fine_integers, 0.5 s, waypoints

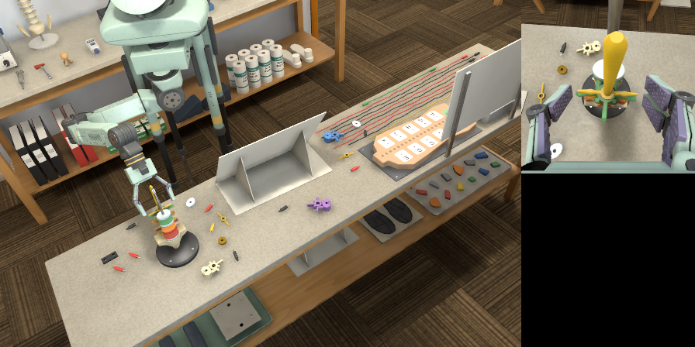R 744 4 968, 53 31 -79, 53 -84 3, 92. Base. Camera 1707 421 2039, -70 -5 -71, 3 99 -11
74425,350,96762,-27189,-8049,-9509,9165,0,0,0

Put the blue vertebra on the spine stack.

68122,231,103730,-26990,-10006,-9465,8880,5,5,0
